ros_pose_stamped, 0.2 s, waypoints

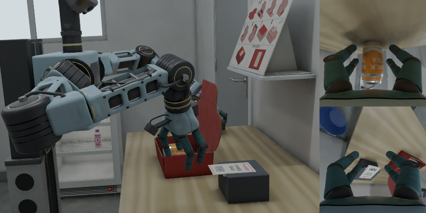R 355 -346 151, 9 31 -95, -54 81 22, 58, tips 19 -37 131, 19 37 131, -19 37 131, -19 -37 131. L 586 428 36, 34 61 -71, -88 48 -1, 70, tips 19 43 131, 19 -43 131, -19 -43 131, -19 43 131. Base. Camera 263 -1207 433, 5 98 -18, 100 -6 -5
right_pose: {position: {x: 0.3550, y: -0.3458, z: 0.1507}, orientation: {x: -0.272, y: 0.948, z: 0.139, w: 0.088}}
right_gripper: {position: 0.0581}
right_thumb: {thumb_x: 0.0187, thumb_y: -0.0374, thumb_z: 0.1312}
right_index: {index_x: 0.0186, index_y: 0.0369, index_z: 0.1309}
right_middle: {middle_x: -0.0186, middle_y: 0.0371, middle_z: 0.1308}
right_ring: {ring_x: -0.0186, ring_y: -0.0371, ring_z: 0.1309}
left_pose: {position: {x: 0.5859, y: 0.4275, z: 0.0361}, orientation: {x: -0.474, y: 0.795, z: 0.188, w: 0.329}}
left_gripper: {position: 0.0700}
left_thumb: {thumb_x: 0.0191, thumb_y: 0.0432, thumb_z: 0.1306}
left_index: {index_x: 0.0186, index_y: -0.0430, index_z: 0.1310}
left_middle: {middle_x: -0.0186, middle_y: -0.0426, middle_z: 0.1307}
left_ring: {ring_x: -0.0186, ring_y: 0.0426, ring_z: 0.1308}
base: {forward: 0.0000, left: 0.0000, turn_left: 0.000}

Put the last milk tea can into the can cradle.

right_pose: {position: {x: 0.3549, y: -0.3462, z: 0.1503}, orientation: {x: -0.272, y: 0.948, z: 0.139, w: 0.088}}
right_gripper: {position: 0.0578}
right_thumb: {thumb_x: 0.0187, thumb_y: -0.0375, thumb_z: 0.1312}
right_index: {index_x: 0.0186, index_y: 0.0366, index_z: 0.1310}
right_middle: {middle_x: -0.0186, middle_y: 0.0373, middle_z: 0.1309}
right_ring: {ring_x: -0.0186, ring_y: -0.0373, ring_z: 0.1310}
left_pose: {position: {x: 0.5874, y: 0.4264, z: 0.0378}, orientation: {x: -0.474, y: 0.793, z: 0.188, w: 0.332}}
left_gripper: {position: 0.0549}
left_thumb: {thumb_x: 0.0191, thumb_y: 0.0332, thumb_z: 0.1306}
left_index: {index_x: 0.0186, index_y: -0.0340, index_z: 0.1310}
left_middle: {middle_x: -0.0186, middle_y: -0.0327, middle_z: 0.1308}
left_ring: {ring_x: -0.0186, ring_y: 0.0336, ring_z: 0.1308}
base: {forward: -0.0001, left: 0.0000, turn_left: 0.000}
